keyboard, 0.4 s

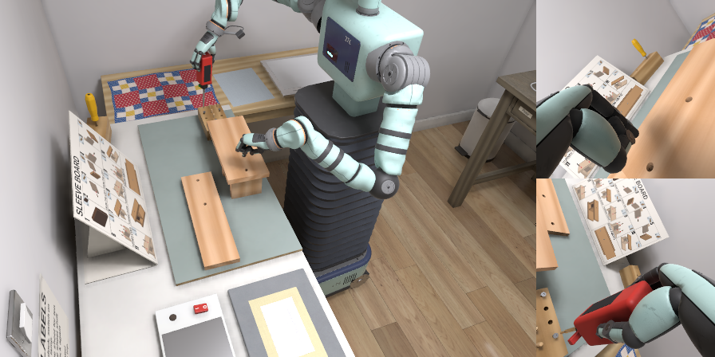R -184 744 1285, -10 99 5, -69 -3 -72, 34, tips 19 13 104, 15 61 105, 2 59 105. L -30 837 943, -32 94 14, 93 33 -13, 0, tips 18 -37 68, 14 -40 104, 5 -37 62. Base. Camera 1867, 3 70 71, 100 -5 0

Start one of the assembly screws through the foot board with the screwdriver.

R> d1 r7 s1 x15
